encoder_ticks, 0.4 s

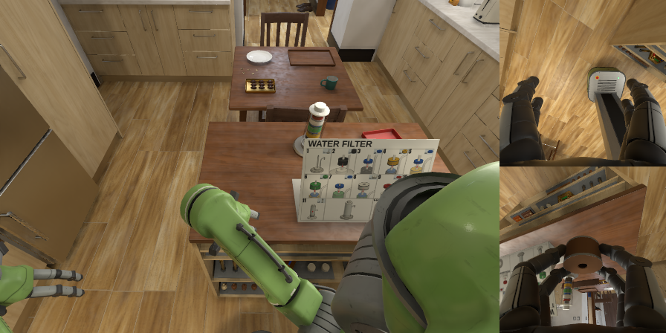R joints -27 -37 63 101 82 158 81, 397 -160 201, 30 -34 -89, 75 66 0, 45, tips 19 -30 146, 18 31 146, -18 26 146, -18 -25 146. L joints 18 -36 95 58 70 -159 142, 416 309 201, 0 0 -100, 0 -100 0, 126, tips 18 74 147, 18 -74 147, -18 -74 147, -18 74 147. Torso joints 834. Base. Head -28 50. Camera 99 -34 796, 57 -30 -77, -47 -88 0
1742,1626,2766,3197,2979,3844,2970,45,19,-30,146,18,31,146,-18,26,146,-18,-25,146,2254,1640,3125,2709,2845,233,3663,126,18,74,147,18,-74,147,-18,-74,147,-18,74,147,834,0,0,2048,1729,2616

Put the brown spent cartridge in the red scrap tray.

1743,1627,2766,3197,2979,3844,2969,30,19,-16,143,19,11,140,-17,8,140,-17,-9,142,2254,1641,3125,2708,2845,233,3663,126,18,74,147,18,-74,147,-18,-74,147,-18,74,147,834,-75,-107,2093,1731,2616
